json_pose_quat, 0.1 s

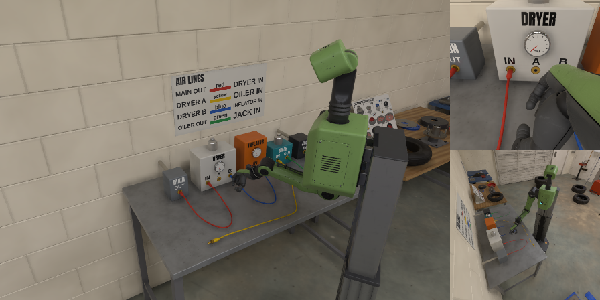R 489 -230 92, 40 37 -84, 67 -75 -2, 13, tips 17 27 106, 17 66 107, 7 43 74, -10 40 66. Base. Camera -8 1025 986, 36 -82 -45, -92 -40 0
{"arm": {"position": [0.489, -0.230, 0.092], "rotation": [0.108, -0.897, -0.340, -0.262], "gripper": 0.013, "thumb": [0.017, 0.027, 0.106], "index": [0.017, 0.066, 0.107], "middle": [0.007, 0.043, 0.074], "ring": [-0.010, 0.040, 0.066]}, "base": [0.000, 0.000, 0.000]}

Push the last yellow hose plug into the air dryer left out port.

{"base": [-0.015, -0.001, 0.119]}
